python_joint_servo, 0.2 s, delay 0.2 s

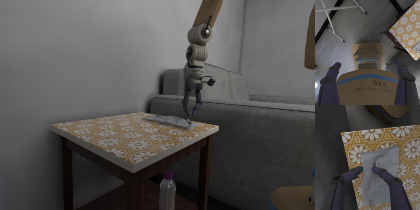R joints -3 121 -56 118 -13 4 70, 185 -566 547, 4 3 -100, 80 60 5, 19, tips 0 -18 146, 0 18 146. L joints 170 -11 -104 83 -66 70 -79, 284 -10 919, 0 0 -100, 0 -100 0, 126, tips 0 75 146, 0 -74 147. Torso joints 209. Camera 386 98 650, -9 -99 -11, -100 9 3
right.servo_j([-0.044, 2.119, -0.981, 2.053, -0.225, 0.078, 1.217])
right.gripper.move(0.019)
right.move_thumb(0.000, -0.018, 0.146)
right.move_index(0.000, 0.018, 0.146)
left.servo_j([2.960, -0.186, -1.814, 1.441, -1.155, 1.230, -1.385])
left.gripper.move(0.126)
left.move_thumb(0.000, 0.075, 0.146)
left.move_index(0.000, -0.074, 0.147)
torso.move(0.209)

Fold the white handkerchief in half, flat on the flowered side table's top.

right.servo_j([-0.017, 2.065, -1.038, 2.012, -0.183, 0.082, 1.273])
right.gripper.move(0.021)
right.move_thumb(0.000, -0.020, 0.146)
right.move_index(0.000, 0.019, 0.147)
left.servo_j([2.959, -0.186, -1.815, 1.440, -1.155, 1.229, -1.385])
